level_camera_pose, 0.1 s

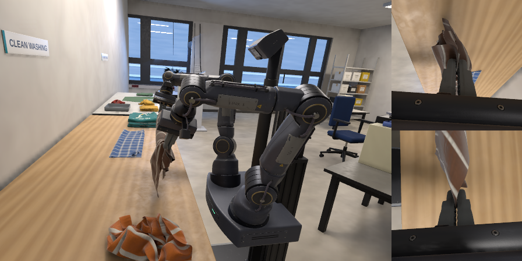R -163 251 1096, -10 81 -58, -95 -26 -20, 2. L -75 249 675, -32 85 42, -95 -26 -20, 3. Base. Camera 1318, 2 28 96, 100 -7 0
R459563524490581442405474480002 L481562419468585542405474480003 B500500500

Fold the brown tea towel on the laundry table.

R456571524490581443405474481000 L478571418469586541405475481000
